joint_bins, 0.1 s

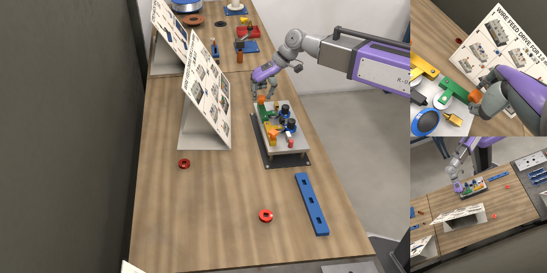R joints 59 86 84 31 -65 -60, 449 -485 121, 0 0 -100, 99 -13 0, 16, tips 15 21 122, 16 70 123, 7 35 80, -8 31 74, -17 32 64. Torso joints 708. Base. Camera 822 462 834, -12 -74 -67, -98 21 -5

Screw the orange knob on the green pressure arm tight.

128 128 128 128 128 128 33 122 131 128 133 125 128 128 128 128 128 128 128 128 128 128 128 128 128 128
